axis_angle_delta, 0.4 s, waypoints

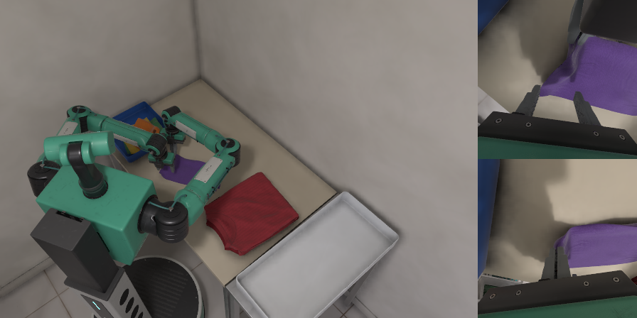R 565 28 60, -27 -4 -96, 15 -99 0, 2. L 466 23 55, 11 2 -99, 15 -99 0, 60. Base. Camera -449 -680 1543, 58 21 -79, 34 -94 0

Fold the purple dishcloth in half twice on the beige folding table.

right position: 0.0 -0.1 0.2; gripper: 0.1
left position: 0.1 0.0 0.2; rotation: 0.94 0.34 -0.01 0.3
base: 0.0 0.0 0.0
